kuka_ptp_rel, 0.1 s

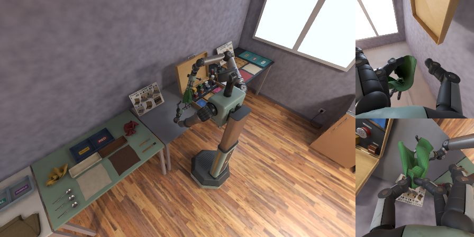R joints 126 21 -107 101 -70 24 41, 545 -39 482, 16 14 -98, -65 76 0, 0, tips 0 -12 144, 23 77 145, 0 4 142, -23 78 145. L joints 31 5 -71 24 62 70 -3, 603 5 204, 42 -79 44, 88 47 0, 44, tips 0 32 145, 23 -103 129, 0 -30 147, -23 -102 129. Torso joints 893. Base. Camera -487 985 1618, 50 -41 -76, -64 -77 -1

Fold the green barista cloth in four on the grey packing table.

R: PTP_REL {A1 -0.05, A2 -0.02, A3 -0.02, A4 0.01, A5 0.03, A6 -0.06, A7 0.02}
L: PTP_REL {A1 0.53, A2 1.13, A3 -3.53, A4 1.67, A5 2.08, A6 -3.44, A7 1.34}
L: GRIP(44.1)
